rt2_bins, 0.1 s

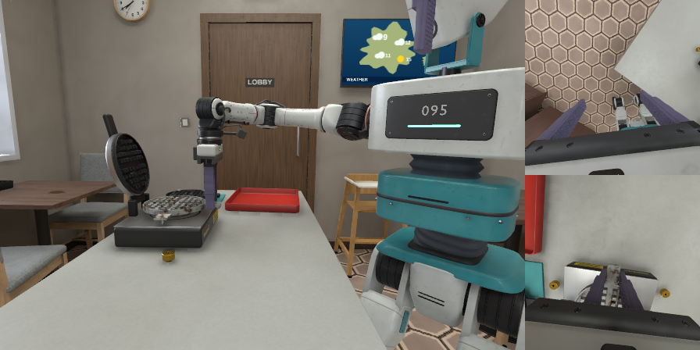R 402 -466 86, 0 -1 -100, 68 74 0, 30. L 475 156 387, 0 0 -100, 0 -100 0, 128. Base. Camera 829 217 290, -67 -73 -15, -74 67 1

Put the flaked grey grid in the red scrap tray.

0 128 128 128 128 128 128 255 128 128 128 128 128 128 0 128 128 128
